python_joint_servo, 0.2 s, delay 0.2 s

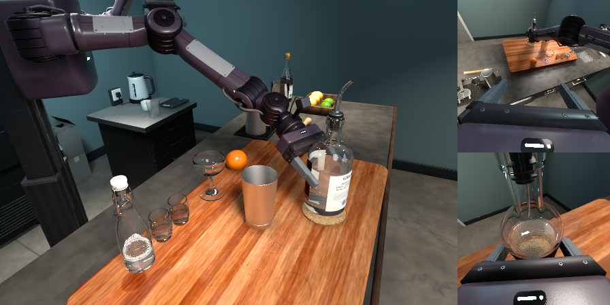R joints 92 -5 133 57 -13 20 74, 670 -593 153, 28 -82 -50, -94 -33 0, 92. L joints 82 68 -42 127 -65 29 -80, 418 86 446, 23 -78 -58, -94 -33 7, 110. Torso joints 882. Camera 327 -1044 495, 22 86 -47, 96 -27 -4
right.servo_j([1.599, -0.080, 2.326, 0.998, -0.224, 0.353, 1.297])
right.gripper.move(0.092)
left.servo_j([1.425, 1.192, -0.741, 2.223, -1.138, 0.509, -1.401])
left.gripper.move(0.110)
torso.move(0.882)

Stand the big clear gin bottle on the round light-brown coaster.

right.servo_j([1.605, -0.089, 2.318, 1.012, -0.222, 0.350, 1.301])
right.gripper.move(0.081)
left.servo_j([1.436, 1.195, -0.744, 2.221, -1.138, 0.517, -1.398])
torso.move(0.880)
